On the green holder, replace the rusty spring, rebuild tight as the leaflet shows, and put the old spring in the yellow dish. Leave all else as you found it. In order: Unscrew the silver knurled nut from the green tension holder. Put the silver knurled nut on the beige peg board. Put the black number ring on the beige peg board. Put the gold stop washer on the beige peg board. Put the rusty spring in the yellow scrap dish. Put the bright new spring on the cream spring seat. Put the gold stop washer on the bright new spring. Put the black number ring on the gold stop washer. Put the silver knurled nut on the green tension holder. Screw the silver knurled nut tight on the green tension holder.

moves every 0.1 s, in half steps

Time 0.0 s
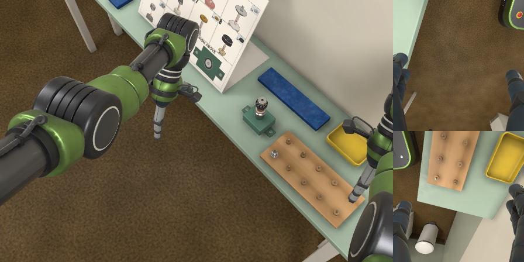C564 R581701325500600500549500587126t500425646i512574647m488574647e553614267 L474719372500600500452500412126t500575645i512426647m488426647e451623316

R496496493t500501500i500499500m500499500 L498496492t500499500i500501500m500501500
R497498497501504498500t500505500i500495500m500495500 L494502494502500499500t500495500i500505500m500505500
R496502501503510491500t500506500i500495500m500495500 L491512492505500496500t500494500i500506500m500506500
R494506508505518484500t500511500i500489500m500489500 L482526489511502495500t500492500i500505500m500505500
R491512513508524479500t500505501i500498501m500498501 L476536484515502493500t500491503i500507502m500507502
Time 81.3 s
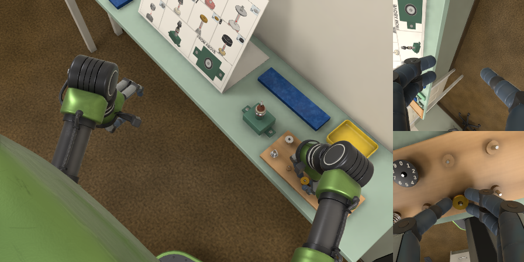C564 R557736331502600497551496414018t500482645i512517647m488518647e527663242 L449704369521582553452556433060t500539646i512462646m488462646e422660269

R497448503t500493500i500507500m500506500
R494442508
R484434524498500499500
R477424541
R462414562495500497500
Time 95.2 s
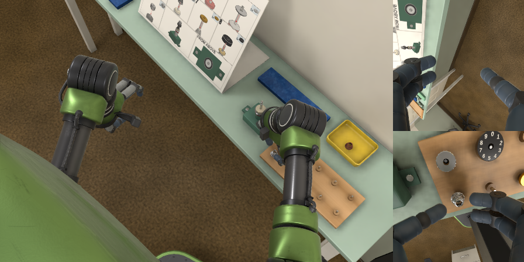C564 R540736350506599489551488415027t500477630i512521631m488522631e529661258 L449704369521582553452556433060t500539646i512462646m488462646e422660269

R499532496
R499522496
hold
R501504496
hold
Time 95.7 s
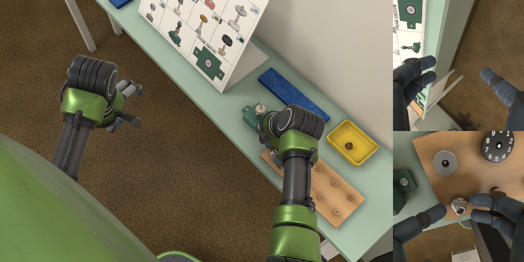C564 R540740350506599489551488415027t500477630i512521631m488522631e529660259 L449704369521582553452556433060t500539646i512462646m488462646e422660269

Rt500504500i500495500m500496500
Rt500505500m500495500
Rt500505500i500494500m500495500
Rt500505500i500494500m500495500
Rt500505500i500494500m500495500
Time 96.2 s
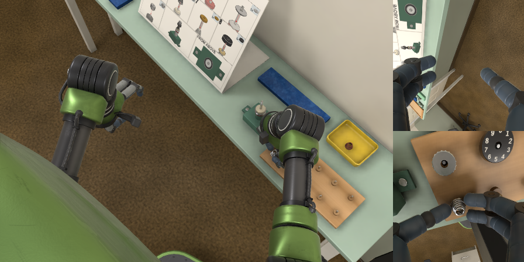C564 R540740350506599489551488415014t500484630i512514631m488516631e529660259 L449704369521582553452556433060t500539646i512462646m488462646e422660269

Rt500505500i500494500m500495500
Rt500505500i500494500m500495500
Rt500501499i500498499m500499499
Rt500503498i500497497m500498498
Rt500503497
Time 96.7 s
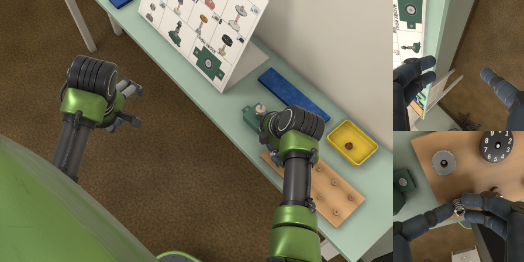C564 R540740350506599489551488415009t500486629i512512632m488514631e529660259 L449704369521582553452556433060t500539646i512462646m488462646e422660269

hold
hold
Rt500502499m500497498
hold
hold
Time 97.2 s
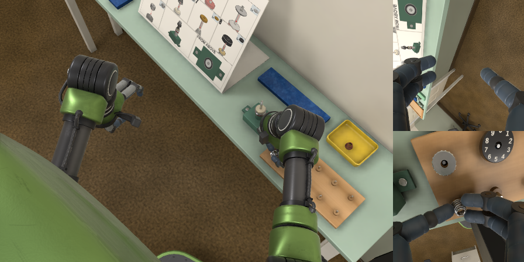C564 R540740350506599489551488415009t500486629i512512631m488514631e529660259 L449704369521582553452556433060t500539646i512462646m488462646e422660269

R499488498
R499478498
R499462498
R498452501
R495440510
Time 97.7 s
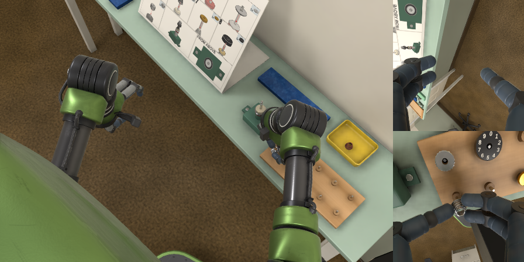C564 R540734350506599490551488415009t500486629i512512631m488514631e529661257 L449704369521582553452556433060t500539646i512462646m488462646e422660269

R490430522498500499500
R483416539
R476404553495500497500
R472404573495500497500
R471416590495500497500
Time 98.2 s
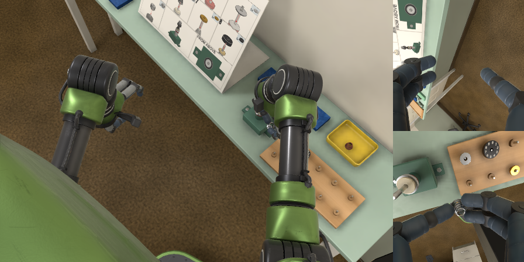C564 R535716361508599487551485415009t500486629i512512631m488514631e529659265 L449704369521582553452556433060t500539646i512462646m488462646e422660269

R476448599495500497500
R481482594
R487508569498500499500
R493522540
R498522515
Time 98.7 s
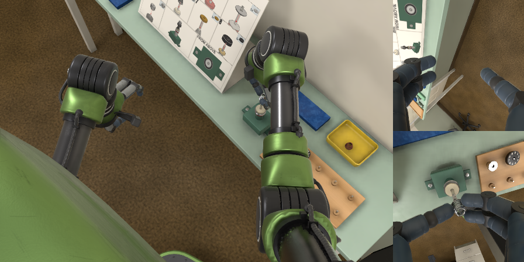C564 R532714377509598484551482416009t500486629i512512631m488514631e529651284 L449704369521582553452556433060t500539646i512462646m488462646e422660269

R499514502
R499508498
R499506498
hold
hold
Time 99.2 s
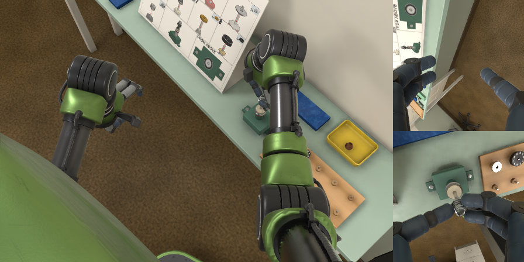C564 R532716377509598485551482416009t500486629i512512631m488514631e529650285 L449704369521582553452556433060t500539646i512462646m488462646e422660269

hold
hold
R501498496
R501502496
R500504494
R499508496t500501500i500496497
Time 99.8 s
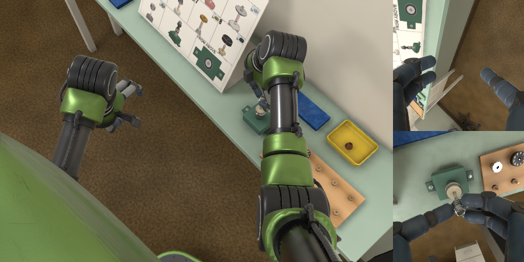C564 R532717377509598485551482416009t500486629i512512631m488514631e529650284 L449704369521582553452556433060t500539646i512462646m488462646e422660269

R499508496
R499508498
R499508498
R499508498
R499510496
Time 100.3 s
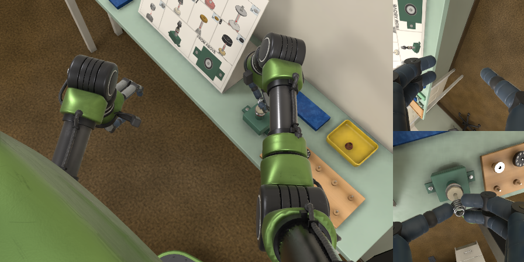C564 R532719377509598485551482416010t500485629i512512631m488513630e529650285 L449704369521582553452556433060t500539646i512462646m488462646e422660269

R499512496i500497498
R499514496
R498514499m500498499
R499512498
R499512498
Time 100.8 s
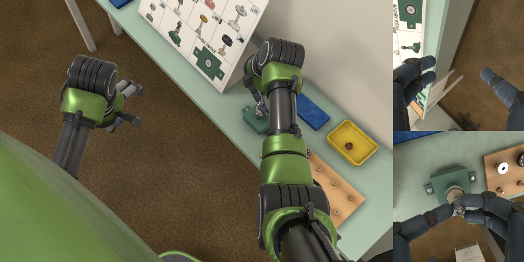C564 R532722377509598485551482416010t500486629i512512631m488513630e529650285 L449704369521582553452556433060t500539646i512462646m488462646e422660269

R499512498
R499514498
R497514497
R499514496
R499512496
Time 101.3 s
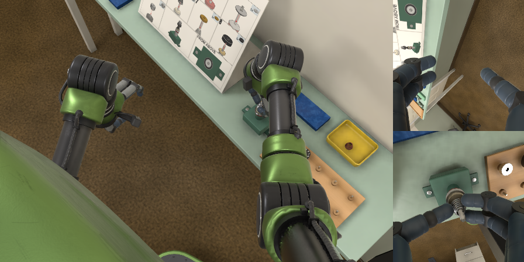C564 R532725377509598485551482416010t500486629i512512631m488513630e529650285 L449704369521582553452556433060t500539646i512462646m488462646e422660269

R499510496
R497508497t500503499
hold
hold
Ri500496498
hold
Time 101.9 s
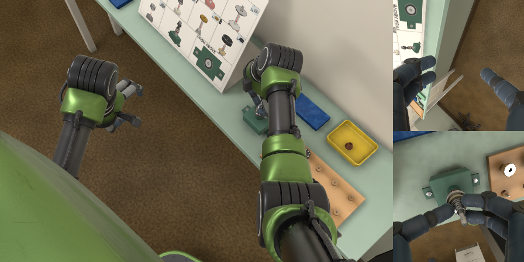C564 R532726377509598485551483416009t500486629i512512631m488513630e529650286 L449704369521582553452556433060t500539646i512462646m488462646e422660269

hold
R499500496500502500500t500501500i500498499m500499500
Rt500499500i500499500m500499500
R499498496t500498500i500502500m500502500
R499492496500498500500t500497500i500503500m500503500
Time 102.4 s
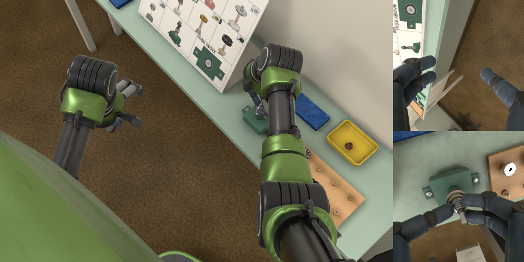C564 R532726377509598485550483415010t500485629i512513631m488514630e529650286 L449704369521582553452556433060t500539646i512462646m488462646e422660269

R499478496t500496501i500504500m500505500
R501462498t500493500i500508500m500507500
R501450498t500494500
R503442497
R503440495
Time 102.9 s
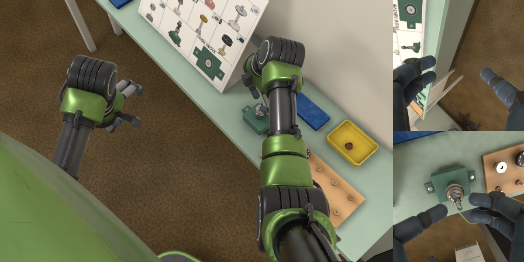C564 R532719377509599485551483416026t500478629i512521631m488521630e529651284 L449704369521582553452556433060t500539646i512462646m488462646e422660269

R505442490
R517454468502500501500
R531468443
R545488413505500503500
R552504396507500504500
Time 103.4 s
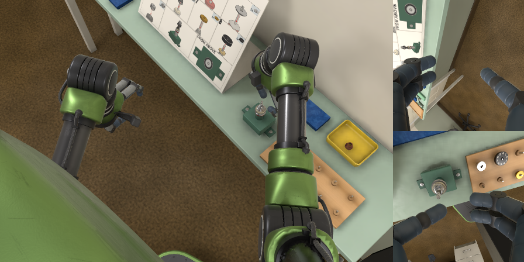C564 R536710369508599487551485415027t500477629i512522631m488522630e530655275 L449704369521582553452556433060t500539646i512462646m488462646e422660269

R559520384507500504500
R562530381508500506500
R562536383506500505500
R559540386506500505500
R554540396506500505500
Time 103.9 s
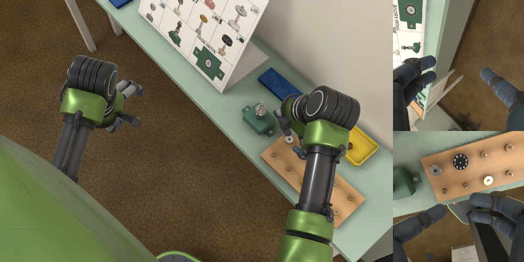C564 R549716345504600493551492415027t500477629i512522631m488522630e529662251 L449704369521582553452556433060t500539646i512462646m488462646e422660269

R547538406507500504500
R535538431
R521540454
R511540476
R503536489
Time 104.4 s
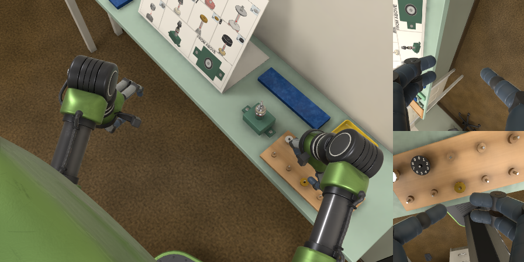C564 R556725331502600496552496414027t500477629i512522631m488522630e526663240 L449704369521582553452556433060t500539646i512462646m488462646e422660269

R501522496
hold
R499502498
hold
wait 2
Rt500497503i500502502m500502503
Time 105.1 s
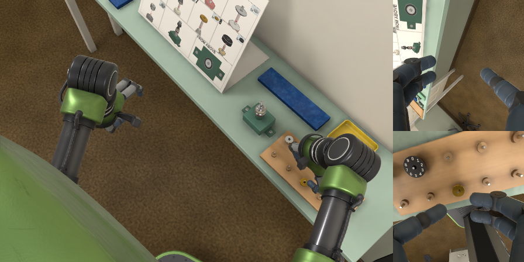C564 R556728330502600496552496414027t500477629i512522631m488522630e526663240 L449704369521582553452556433060t500539646i512462646m488462646e422660269

Rt500486512i500513510m500513511
Rt500468517i500532516m500532516
Rt500457513i500540513m500539513
Rt500464504i500534505m500534505
Rt500480499
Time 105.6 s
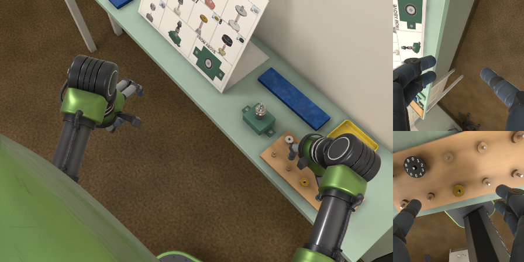C564 R556728331502600496552496414112t500434647i512562648m488562648e526663240 L449704369521582553452556433060t500539646i512462646m488462646e422660269

Rt500491498i500512498m500512498
Rm500506499
hold
R499502498t500509500i500491500m500491500
R499506498t500513500i500487500m500488500
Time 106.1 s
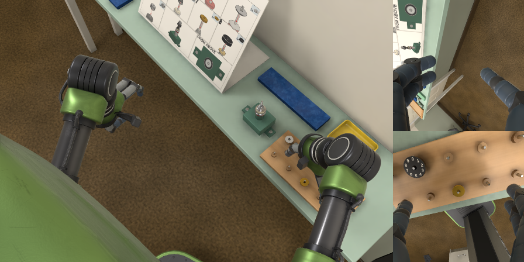C564 R556728331502600496552495414120t500430646i512568647m488568647e526663240 L449704369521582553452556433060t500539646i512462646m488462646e422660269

R499510498t500512500i500488500m500489500
R499514498t500511500i500489500m500490500
R498516499t500512500i500488500m500489500
R498518499t500511500i500488500m500489500
R498520499t500511500i500489500m500489500
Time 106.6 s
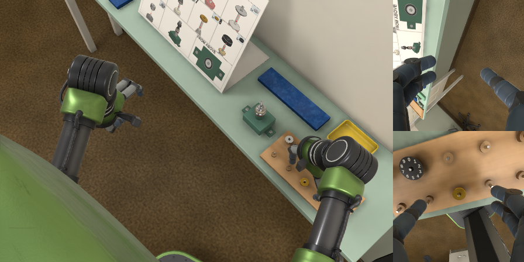C564 R556732331502600496552495414084t500449646i512549647m488551647e527663241 L449704369521582553452556433060t500539646i512462646m488462646e422660269

R499520498t500511500i500488500m500489500
R499520498t500511500i500488500m500489500
R499520498t500512500i500488500m500489500
R499520498t500512500i500488500m500488500
R499516498t500512500i500488500m500488500
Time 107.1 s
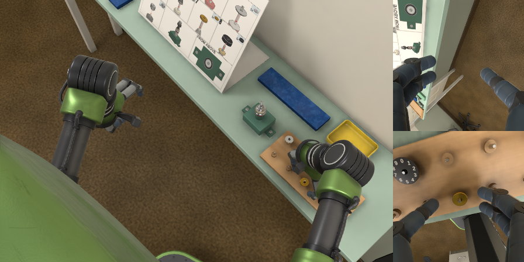C564 R556736331502600496552495414049t500466646i512531647m488534647e527663241 L449704369521582553452556433060t500539646i512462646m488462646e422660269

R499514498t500511500i500493500m500488500
R498510499t500506500i500494500m500494500
R498508499t500504500i500496500m500494500
R499506498t500504499i500496499m500497499
Rt500508497i500493498m500494498
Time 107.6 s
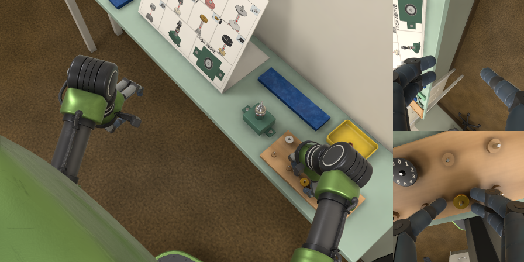C564 R556738331502600497552496414030t500475645i512523646m488523647e527663242 L449704369521582553452556433060t500539646i512462646m488462646e422660269

Rt500501500i500499500m500499500
hold
hold
Rt500505501i500492500m500492500
Rt500510501i500489500m500488500
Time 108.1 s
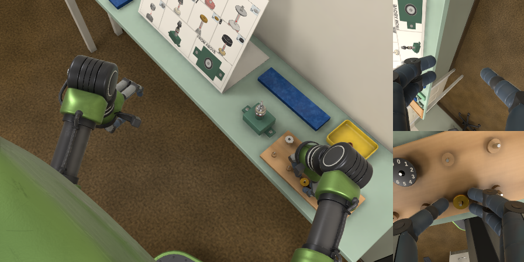C564 R556738331502600497552496414023t500479645i512518647m488519647e527663242 L449704369521582553452556433060t500539646i512462646m488462646e422660269

R499504498t500503501i500498500m500498500
Rt500505498i500498499m500497499
Rt500508496i500495497m500495497
Rt500511496i500491497m500491497
hold
